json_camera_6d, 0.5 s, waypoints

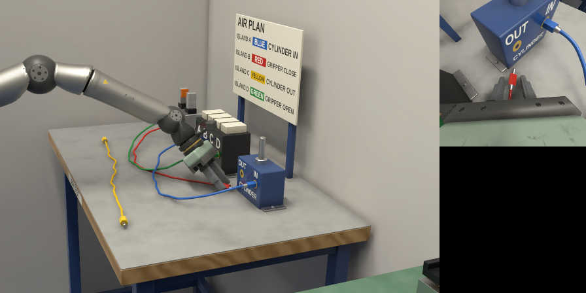R 9 102 1645, 63 78 4, -30 28 -91, 34. Camera 626, 3 -95 -31
{"arm": {"position": [0.009, 0.102, 1.645], "rotation": [0.719, -0.560, -0.411, -0.300, 0.284, -0.911], "gripper": 0.034}}

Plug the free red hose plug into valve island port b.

{"arm": {"position": [0.009, 0.103, 1.646], "rotation": [0.720, -0.562, -0.408, -0.294, 0.286, -0.912], "gripper": 0.000}}
